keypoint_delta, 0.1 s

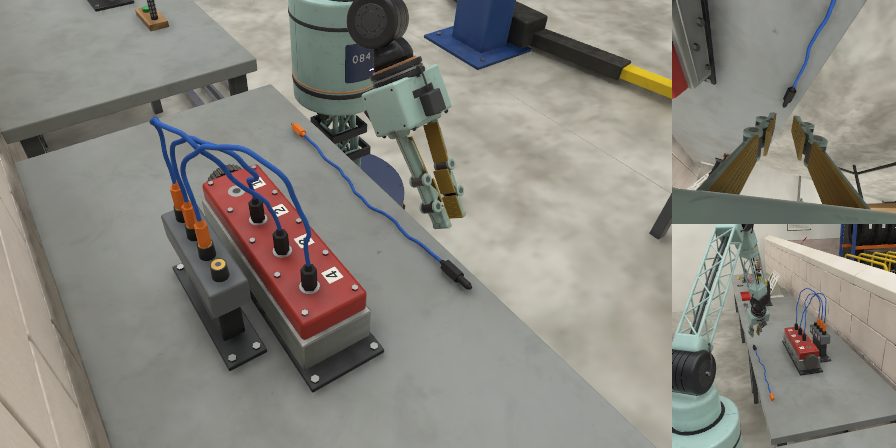R 192 656 710, 37 81 -46, 69 9 72, 32. Camera 798, 0 70 72, 100 0 0

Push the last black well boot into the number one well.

R501540505496497494505491485
